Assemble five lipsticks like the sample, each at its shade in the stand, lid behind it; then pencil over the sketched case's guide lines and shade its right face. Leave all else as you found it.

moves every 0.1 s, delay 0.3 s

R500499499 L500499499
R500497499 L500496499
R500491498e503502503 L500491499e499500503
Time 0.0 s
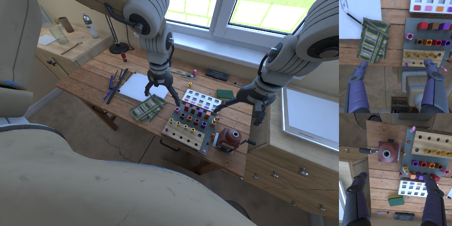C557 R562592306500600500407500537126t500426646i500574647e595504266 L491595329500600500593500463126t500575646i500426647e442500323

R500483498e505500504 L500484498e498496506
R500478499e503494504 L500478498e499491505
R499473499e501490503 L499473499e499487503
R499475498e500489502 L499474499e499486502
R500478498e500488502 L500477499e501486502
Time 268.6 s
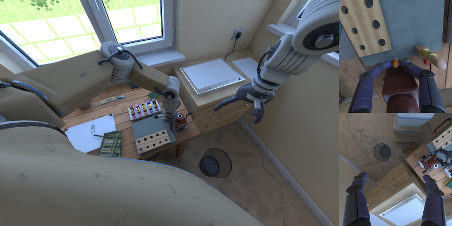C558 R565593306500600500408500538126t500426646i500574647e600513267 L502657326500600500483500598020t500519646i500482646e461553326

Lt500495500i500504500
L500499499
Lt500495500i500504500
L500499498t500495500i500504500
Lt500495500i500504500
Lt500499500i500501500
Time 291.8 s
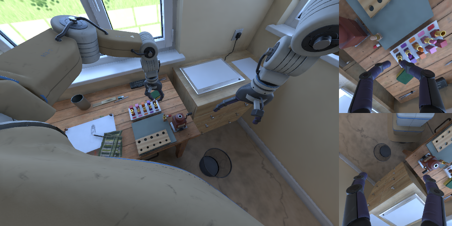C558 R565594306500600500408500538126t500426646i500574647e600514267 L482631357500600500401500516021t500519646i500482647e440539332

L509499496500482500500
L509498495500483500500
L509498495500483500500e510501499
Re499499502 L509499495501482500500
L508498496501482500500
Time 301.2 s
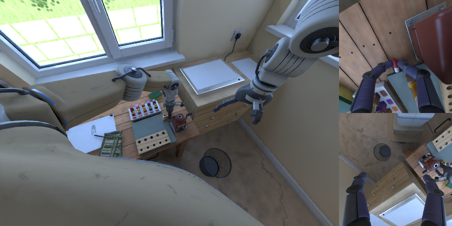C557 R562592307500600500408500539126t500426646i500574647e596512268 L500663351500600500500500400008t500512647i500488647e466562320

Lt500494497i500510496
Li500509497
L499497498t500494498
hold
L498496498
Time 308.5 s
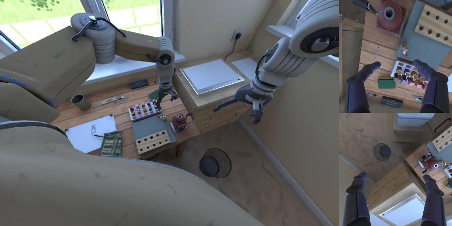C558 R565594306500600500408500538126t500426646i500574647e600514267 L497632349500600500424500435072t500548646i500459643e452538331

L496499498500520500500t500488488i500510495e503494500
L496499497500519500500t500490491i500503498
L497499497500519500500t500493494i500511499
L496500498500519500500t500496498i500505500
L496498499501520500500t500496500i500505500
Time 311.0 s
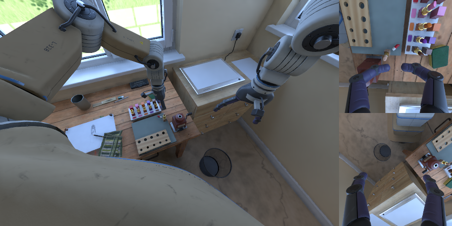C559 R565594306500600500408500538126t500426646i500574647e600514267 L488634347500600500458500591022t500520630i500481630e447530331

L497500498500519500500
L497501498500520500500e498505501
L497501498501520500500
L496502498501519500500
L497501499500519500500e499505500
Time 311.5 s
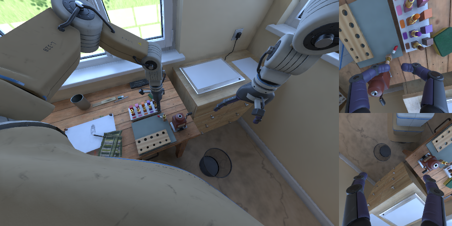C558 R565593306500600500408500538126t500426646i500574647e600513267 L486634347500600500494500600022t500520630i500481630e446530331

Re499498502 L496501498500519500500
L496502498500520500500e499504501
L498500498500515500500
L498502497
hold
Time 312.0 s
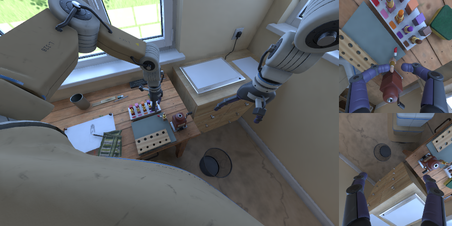C557 R565592307500600500408500538126t500426646i500574647e599512267 L484635347500600500527500596022t500520630i500481630e443530333

L500498499501500500500
hold
hold
L500513498500506500500t500499500
L499527498500511500500e505525499
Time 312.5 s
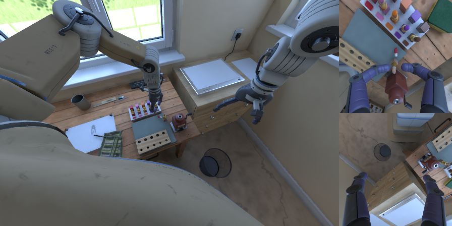C558 R565594306500600500408500538126t500426646i500574647e600513267 L484638346500600500540500592022t500520630i500481630e443533332

L499530498500508500500
L499527499
L499526499
L500524498
L500517498
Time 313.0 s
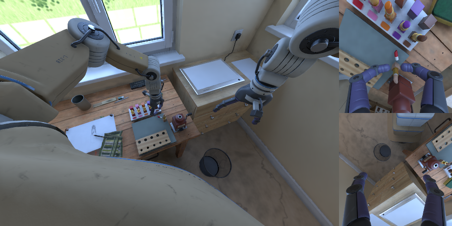C558 R559596307500600500407500536126t500426646i500574647e594515269 L477650346500600500547500588021t500519630i500481630e438542330

L500510498
L500508498e501513497
L500508499
L500504499
L501500499
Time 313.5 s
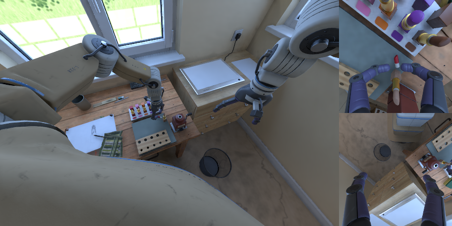C558 R565595306500600500408500538126t500426646i500574647e600514267 L484659346500600500549500587021t500519630i500481630e448550330

hold
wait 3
L500498499
L501499500
hold
hold
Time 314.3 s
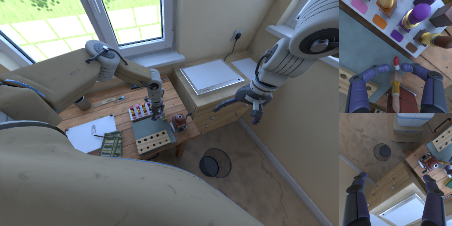C558 R559596307500600500407500536126t500426646i500574647e594515269 L477663346500600500547500588021t500519630i500481630e441554328

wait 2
L499501498
L499503498
L500504498
L500504499
L500503499
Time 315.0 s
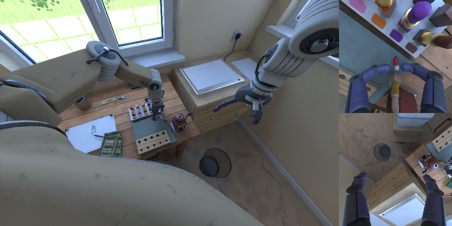C558 R559596307500600500407500536126t500426646i500574647e594515269 L477664346500600500547500588021t500519630i500481630e442555328

L500501499
L500501498
L499502498
L499502498
L500501498
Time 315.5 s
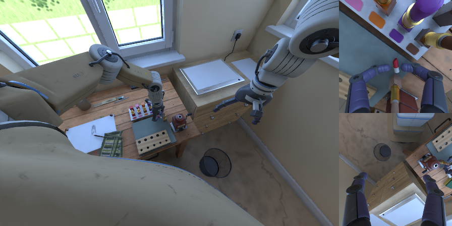C558 R559596307500600500407500536126t500426646i500574647e594515269 L477666346500600500547500588021t500519630i500481630e443557327

L500501499
L500501499
L500501499
L500501499
L500502499
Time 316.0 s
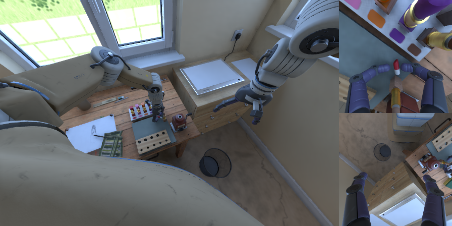C558 R559596307500600500407500536126t500426646i500574647e594515269 L477668345500600500547500588021t500519630i500481630e443558327

hold
L500498499i500501500
hold
hold
hold
L499498498
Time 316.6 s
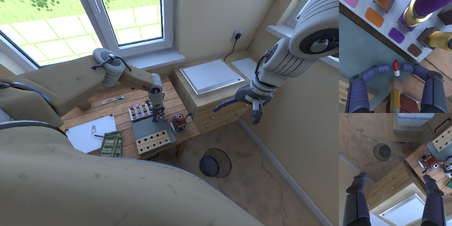C558 R559596307500600500407500536126t500426646i500574647e594515269 L478669346500600500547500588021t500519630i500481630e444559327

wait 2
L499499499
hold
L500500499
Lt500498500i500502500
Lt500496501i500504501
hold
Lt500496500i500504500
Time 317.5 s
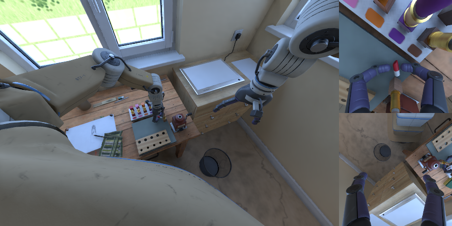C558 R559596307500600500407500536126t500426646i500574647e594515269 L477669346500600500547500588020t500519630i500482630e444559326

L499500498t500497500i500505500
Lt500497500i500505500
Lt500497500i500505500
Lt500501500i500501500
Lt500500499i500503498
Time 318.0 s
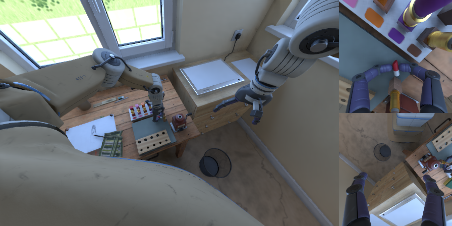C558 R559596307500600500407500536126t500426646i500574647e594515269 L477669346500600500547500588012t500514630i500486630e444559327

Lt500498498i500505497
L500498499t500498499i500504498
L499496498t500497499
L499494498i500504499
L500493498
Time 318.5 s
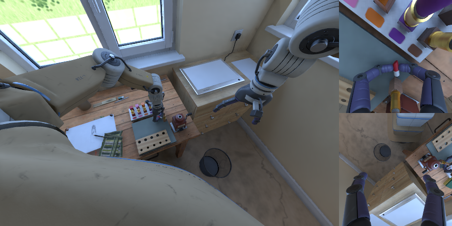C558 R561598306500600500407500537126t500426646i500574647e596517268 L479671345500600500548500588009t500513629i500488630e446561326

L501493499
L501493499
hold
hold
hold
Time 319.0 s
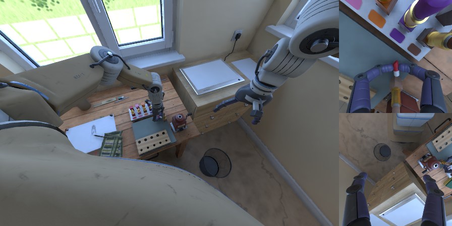C558 R559596307500600500407500536126t500426646i500574647e594515269 L477667345500600500547500588008t500513629i500489630e443557327

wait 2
L499493498
L498487497
L497485497
L496485497
L496485497
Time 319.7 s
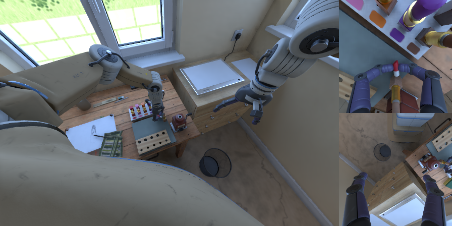C558 R559596307500600500407500536126t500426646i500574647e594515269 L477665345500600500547500588008t500513629i500489630e442556328

L497486497500499500500
L497489496500493500500
L497492496500487500500i500505497
L497494496499483500500
L497495496499482500500
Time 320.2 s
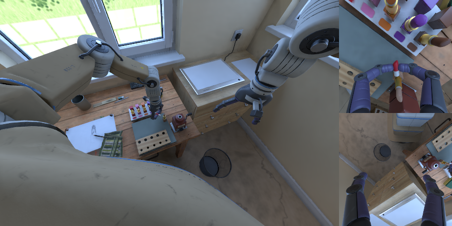C558 R559596307500600500407500536126t500426646i500574647e594515269 L476659344500600501547499588008t500513629i500489630e438551329

L496495496500481501500
L497495496500481500500
L497495496500481500500
L497496496500482500500
L497496496500482500500
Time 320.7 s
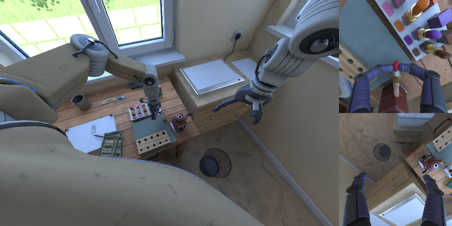C558 R559596307500600500407500536126t500426646i500574647e594515269 L474655343500600500518500598007t500513629i500489630e434551330

L497496497500482500500
L496496497500481500500
L496496496500481500500
L496496495500481500500
L496496496500481500500e498500500
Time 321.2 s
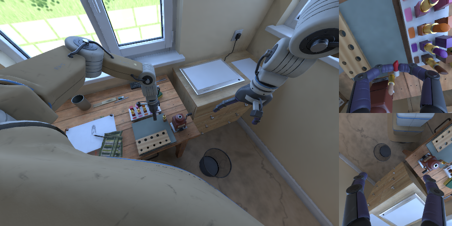C558 R559596307500600500407500536126t500426646i500574647e594515269 L473654341500600500487500599007t500513629i500489630e430552329

L496496496500481500500
L496496496500482500500
L496497496499482500500
L496496496499482500500
L496496495500482500500
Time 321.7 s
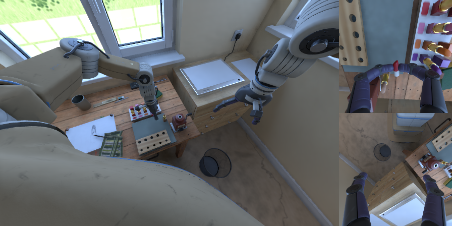C558 R559596307500600500407500536126t500426646i500574647e594515269 L471653340500600500449500586007t500513629i500489630e427553329

L496497495500482500500
L496497495500481500500
L496497496500481501500
L496497496500481501500
L496497496500481500500
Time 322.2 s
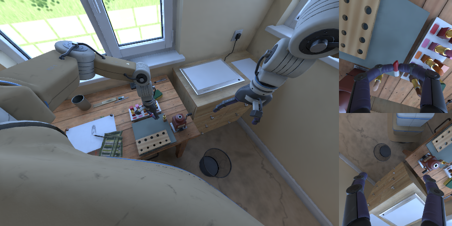C558 R559596307500600500407500536126t500426646i500574647e594515269 L468652338501600500423501564007t500513629i500489630e423554328

L496496496500482500500
L496496496500482500500
L495496496500481500500
L495496496500481500500e496499500
L496497495500482500500
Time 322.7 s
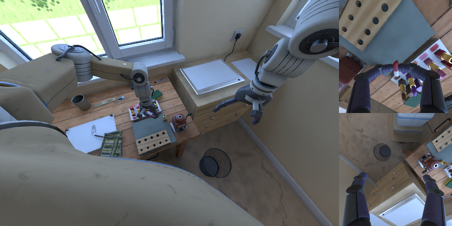C558 R559596307500600500407500536126t500426646i500574647e594515269 L466651337500600500407500536007t500513629i500489630e420555328

L496496496500482500500
L496495497500481500500
L495495497500481500500
L495494497500481500500
L495495497500483500500e497495500
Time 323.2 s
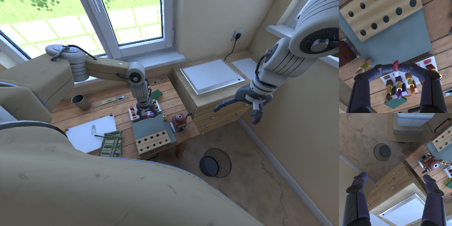C558 R566595306500600500408500538126t500426646i500574647e600514267 L471648336500600500400500504007t500513629i500489630e423554329

L497496497500490500500
L499497498500497500500
hold
hold
L498497498500492500500
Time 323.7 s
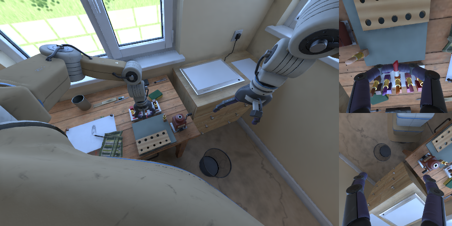C558 R559596307500600500407500536126t500426646i500574647e595515269 L461648334500600500405500469007t500513629i500489630e414555326

L496496498500484500500
L494495498499481500500
L493495498498482499500
L493495499495483497500
L494495499492485495500
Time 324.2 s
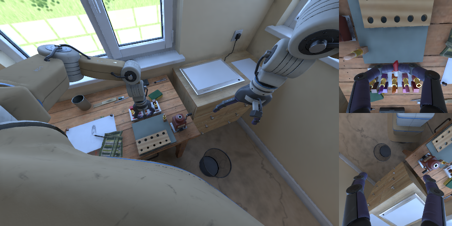C558 R559596307500600500407500536126t500426646i500574647e594515269 L460647334501600500409501458007t500513629i500489630e413555326

L494494500492485493500
L493495500492485492500
L494495500492485491500
L494495500493486491500
L493496500493486490500
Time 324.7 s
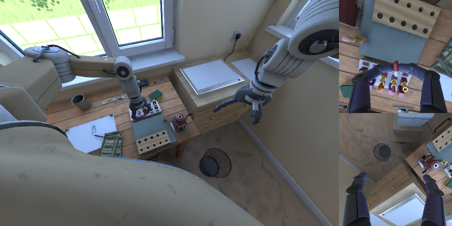C558 R559596307500600500407500536126t500426646i500574647e595515269 L457645334507599492425500434007t500513629i500489630e405554324

L493496501494485490500
L492496501494485490500
L492496500495486489500
L493496500496486488500
L494496499496485488500
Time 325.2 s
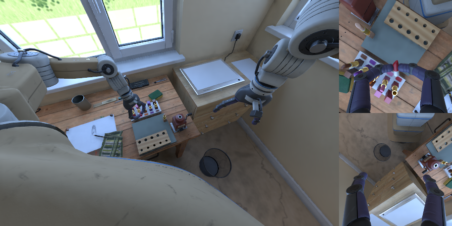C558 R560596307500600500407500536126t500426646i500574647e595515269 L454643334529594483449501414007t500513629i500489630e393555317

L494497500496485488500
L493498500497486488500
L493498501499486487500
L494499500499486487500
L493500501499486487500
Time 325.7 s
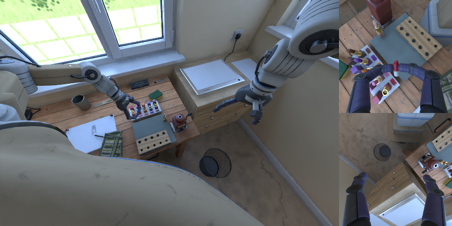C558 R560596307500600500407500536126t500426646i500574647e595515269 L451642335552584487474501404007t500513629i500489630e382555308

L493500502500486487500
L494500502501486487500
L494500502502486486500
L493500503503486486500
L493501504504487486500
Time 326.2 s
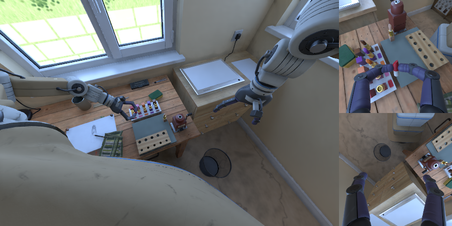C558 R560596307500600500407500536126t500426646i500574647e595516269 L448642337570571499497502400007t500513629i500489630e374554299

L494501505504487486500
L494501505504487486500e503519495
L494502506506488487500
L494502507507488486500
L494502507507488486500
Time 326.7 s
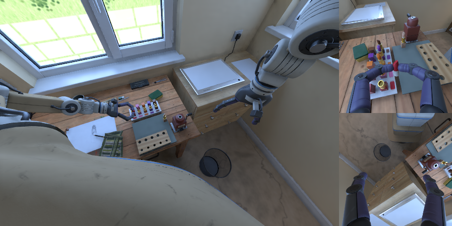C558 R560596307500600500407500536126t500426646i500574647e595516270 L444642341584549523525504403007t500513629i500489630e372558293

L494503508507488486500
L495503509508489486500
L495503509509491487500
L495503509509493488500
L495503508507494489500e536541481
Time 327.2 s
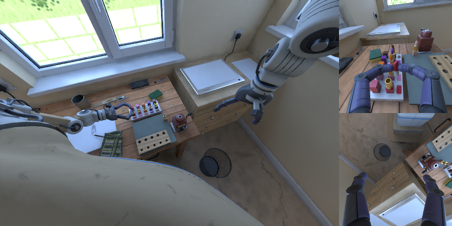C558 R566594306500600500408500538126t500426646i500574647e600514268 L447641347587524544544505410007t500513629i500489630e382572290

L497503504504495493500
hold
hold
hold
hold
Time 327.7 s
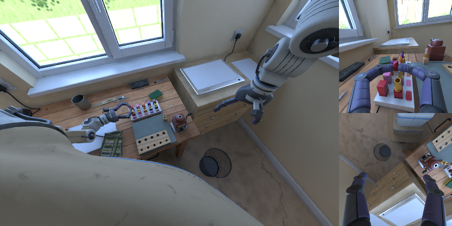C558 R566595306500600500408500538126t500426646i500574647e600514268 L443642352584500555555506416007t500513629i500489630e396592281

hold
hold
L502498499
hold
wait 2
L500500499499500499500
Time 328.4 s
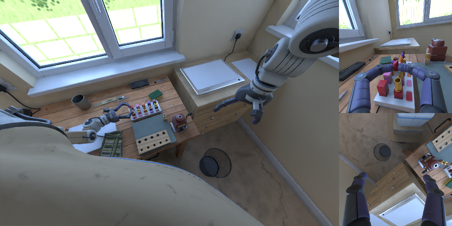C558 R566595306500600500408500538126t500426646i500574647e600514268 L444643352583500556556506417007t500513629i500489630e397592281

L499502498498500498500
L499502498498500498500
L499502498498500498500
L500501498e503502498
L501500499
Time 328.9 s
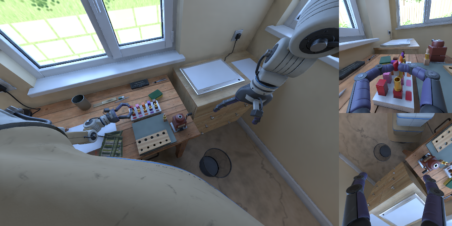C558 R566595306500600500408500538126t500426646i500574647e600514268 L443644352583500556556504417007t500513629i500489630e398593280

L501500499
L500501499e501501500
L500501499
hold
L501499499
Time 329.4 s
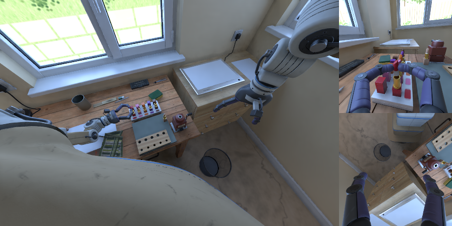C558 R560596308500600500407500536126t500426646i500574647e595515270 L436647350582499557557502418007t500513629i500489630e394596278

hold
hold
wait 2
Le499499499
L500499498
L501500498
